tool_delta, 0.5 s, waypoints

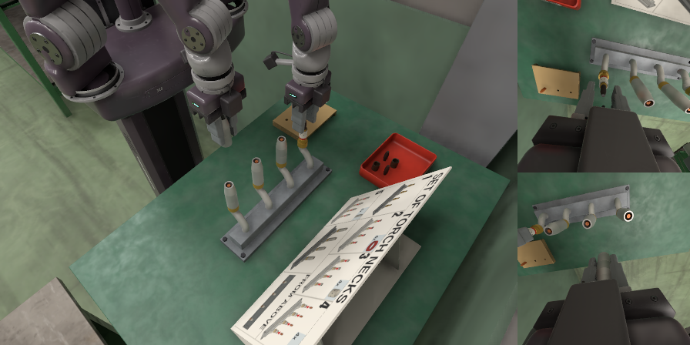R -90 480 459, 0 100 0, -67 0 -74, 25. L 80 546 549, -1 100 1, -68 0 -74, 33. Base. Camera 1581, -4 80 60, 100 5 0

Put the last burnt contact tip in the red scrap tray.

R500500500500500500489 L500500507500501500473 B500500500
